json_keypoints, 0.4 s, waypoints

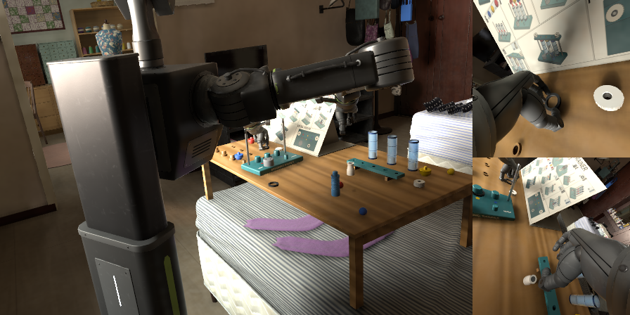R 541 -284 352, 0 1 -100, 94 34 0, 24, tips 13 14 91, 13 65 92, 5 36 62, -8 34 56, -18 33 50. L 717 92 218, 2 -10 -99, -98 -19 0, 19, tips 14 -17 91, 14 -61 92, 5 -36 62, -8 -34 55, -18 -33 50. Base. Camera -618 -662 698, 79 53 -31, 53 -84 -10
{"right": {"points": [541.7, -284.6, 472.4, 520.7, -291.2, 352.4, 562.2, -276.4, 352.4], "thumb": [13.2, 13.9, 90.5], "index": [13.2, 64.6, 91.9], "middle": [5.3, 36.4, 62.2], "ring": [-8.4, 33.8, 55.6], "little": [-18.0, 32.9, 50.2]}, "left": {"points": [714.5, 104.5, 337.2, 698.1, 88.2, 217.8, 736.4, 95.7, 217.9], "thumb": [13.8, -16.8, 90.6], "index": [14.1, -60.6, 91.6], "middle": [5.2, -36.3, 62.2], "ring": [-7.9, -33.6, 55.0], "little": [-18.2, -33.0, 50.1]}, "base": [0.0, 0.0, 0.000]}

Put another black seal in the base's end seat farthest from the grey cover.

{"right": {"points": [541.6, -284.6, 472.4, 520.5, -291.3, 352.4, 562.3, -276.4, 352.4], "thumb": [13.6, 14.6, 90.6], "index": [13.2, 64.7, 91.9], "middle": [5.3, 36.8, 61.1], "ring": [-8.4, 33.8, 55.3], "little": [-18.0, 32.9, 49.7]}, "left": {"points": [714.4, 104.5, 337.2, 700.4, 88.7, 217.8, 734.0, 95.3, 217.9], "thumb": [13.7, -19.4, 89.6], "index": [14.4, -56.3, 90.4], "middle": [5.2, -36.3, 59.2], "ring": [-8.0, -33.6, 53.0], "little": [-18.1, -33.0, 49.5]}, "base": [0.0, 0.1, 0.001]}
